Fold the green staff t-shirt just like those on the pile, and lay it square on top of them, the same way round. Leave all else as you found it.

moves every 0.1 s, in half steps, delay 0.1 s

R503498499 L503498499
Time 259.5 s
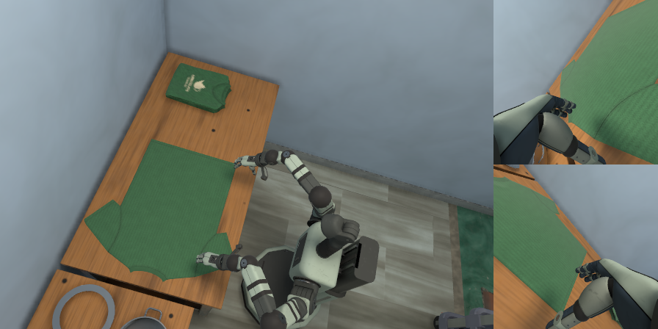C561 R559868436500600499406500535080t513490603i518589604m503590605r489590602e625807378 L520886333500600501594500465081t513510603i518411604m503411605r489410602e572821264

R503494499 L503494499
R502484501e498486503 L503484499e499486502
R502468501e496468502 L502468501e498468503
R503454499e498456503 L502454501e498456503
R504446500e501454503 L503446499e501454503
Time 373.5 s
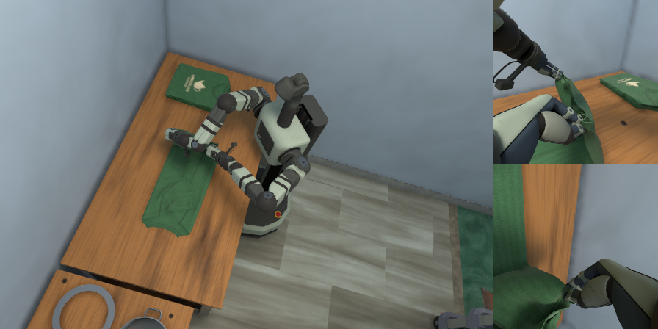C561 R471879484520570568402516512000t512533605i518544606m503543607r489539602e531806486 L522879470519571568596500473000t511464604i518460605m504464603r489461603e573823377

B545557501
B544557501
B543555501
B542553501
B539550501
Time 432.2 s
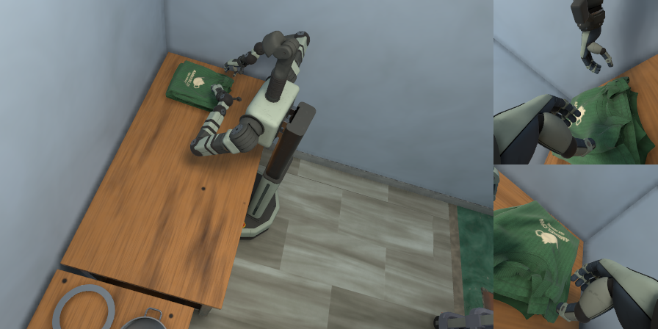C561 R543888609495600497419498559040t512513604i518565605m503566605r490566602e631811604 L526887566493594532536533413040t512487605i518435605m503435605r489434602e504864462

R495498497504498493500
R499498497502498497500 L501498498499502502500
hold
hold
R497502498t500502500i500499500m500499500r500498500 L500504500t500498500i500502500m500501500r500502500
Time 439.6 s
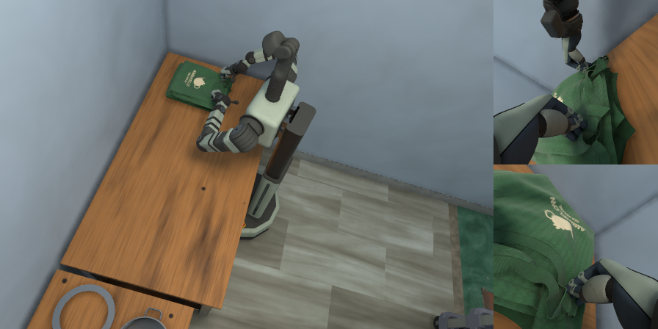C561 R537909614500600500418500558000t512543603i518540605m504541605r490538602e620827606 L525909573493598520533521408000t511452602i518461604m503461605r489462602e511867470

R511502513 L503502490
R511502513 L504500489
R509500512 L503500488
R510500511 L502498489
R508500510 L502498492
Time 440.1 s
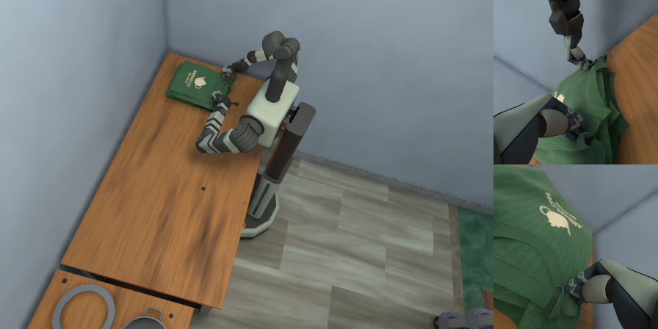C561 R539909617500600500418500558000t512543603i518540605m504541604r490538602e622826606 L526909570493598520533521408000t511452602i518461604m503461605r489462602e510867468

R507500509
R506500506 L500500496
hold
R503500499
L501498498
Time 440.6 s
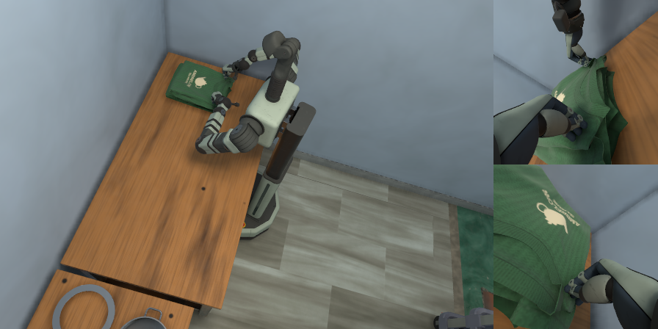C561 R540909619500600500418500558000t512543603i518540605m504541604r490538602e622825606 L526909569493598520533521408000t511452602i518461604m503461605r489462602e509867467

hold
hold
hold
L501500498
hold
hold
hold
hold
hold
hold
hold
hold
Li496523486
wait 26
R503490499 L501490498502500501500
R503480499 L499478497
R501470498 L500468496503500502500e498498496
R499464497 L500464493506498501500e497498493
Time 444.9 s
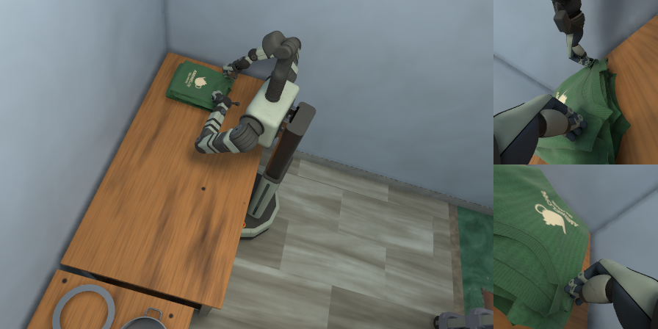C561 R540907619500600500418500558000t512543603i518540605m504541604r490538602e623824606 L526906570493598521533522408000t511452601i518461604m503461605r489462602e509866467

R500458496 L500462488506498501500e492496493
R502456492 L500458488505500503500e488496493
R503458490 L498458487505500503500
R502458492 L497460486506500501500
R503460490t503512494i498491496m500495498r500504500 L496460484506500501500t501512504i500497501m500497501r500496500
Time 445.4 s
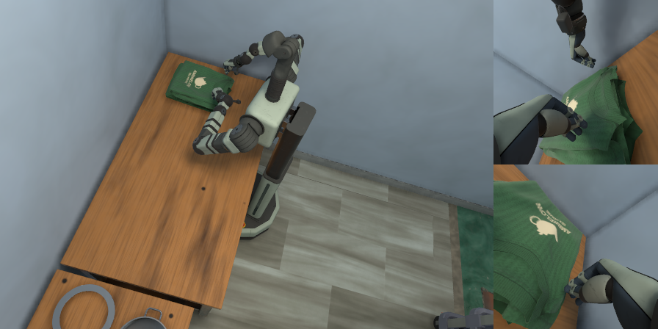C561 R541896618500600500418500558000t512543603i518540605m504541604r490538602e625819606 L526896567491596525533527410000t511452601i518461604m503461605r489462602e506866465

R504462489 L499464483505500503500i500497500
R504468489t503511494i499492496m500495498 L498470485503500502500i500498499
R502474492t503507496i503495498m500497498 L500476488t499509503
R503484495t503504497i503498499m500498499 L501486491502500501500i501500499
R502494497t502502498i502499500m500499500 L500494496i501500500
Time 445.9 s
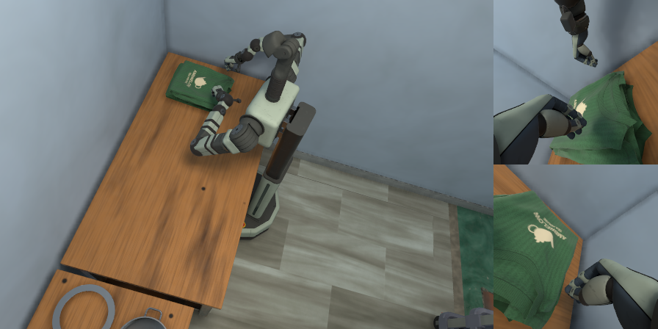C561 R541888616500600500418500558000t510542602i518540605m502542605r490542602e627815606 L525888564490595529533530410000t512455603i519457604m503459605r489458602e503864462

Rt500498500i501501501m500500501 Lt498510502m500499500
hold
Rt500498500i501501500
Lt498506501i501501500m499500500
R500498496
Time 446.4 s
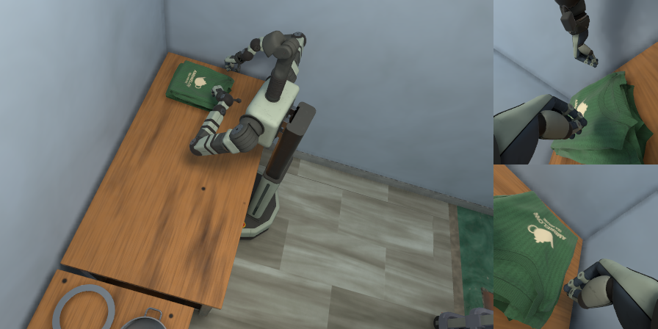C561 R541888616500600500418500558000t511539602i520540605m502542606r490542602e627815606 L525888564489595529533531411000t512456602i520458604m503459605r489458602e503864462

Lt497505501
R499498497t499500499
R499498497 Li500499501m501500500
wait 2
R486498501503500502500 L486498503
R470498508504500505500 L472498509502498501500i501499500e508506498
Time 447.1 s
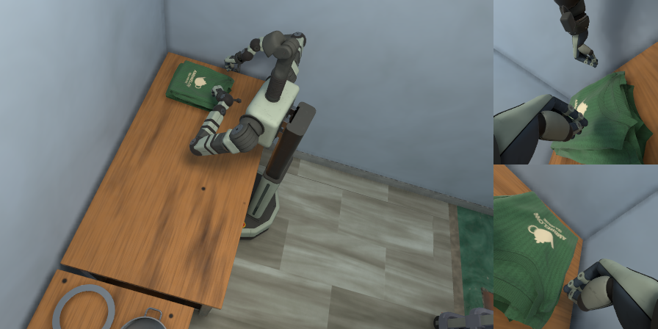C561 R541888616500600500418500558000t511539601i519539604m502542606r490542602e627815606 L525888565489595529532531411000t512457602i521459605m503459605r489458602e503864462

R458498512504500505500t499500500 L458498512502496501500
R452498514504500505500i502504501 L453498516502494501500
R447496515505500508500e467536504 L448498518503494499500t497505501
R444498516507500509500e466536503 L445498518503494499500
R441500516507500509500 L442500519502494501500
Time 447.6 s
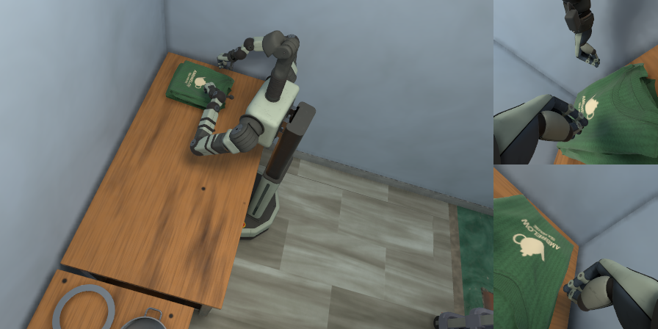C561 R528888620494600504419493558000t511539601i520539604m502542606r490542602e620821607 L512888569488595530536532413000t512457601i521459604m503459605r489458602e504864463

R436498518508500510500 L440500523502494501500e495492516
R432502520508500510500 L435502524502494501500e497492517
R430504519508500510500 L435504524503494502500e496488519
R430506519507500511500 L433506523503494502500e493484519
R433510518507500511500 L433510523502494501500e493484524
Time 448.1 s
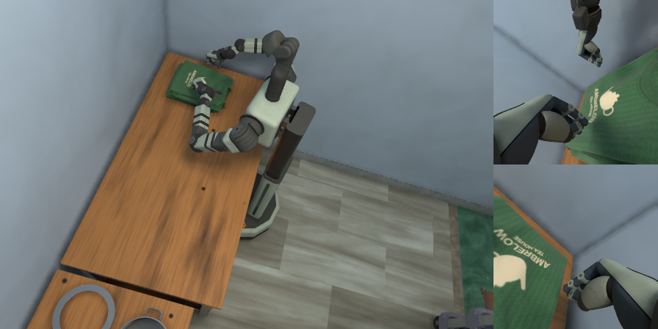C561 R510889626486599510420483557000t511539601i520539605m502542606r490542602e608829608 L496889576485594531540534415000t512457601i521459604m503459605r489458602e502862466

R433514518508500510500 L435512524502492501500e494484526
R433514518508500510500 L437516523503492502500e497484528
R436516518508500510500 L438518522503494502500e499482530
R439520517506500510500 L439520520502494501500e501480533
R442520515507500509500 L444520520502494501500e504480537
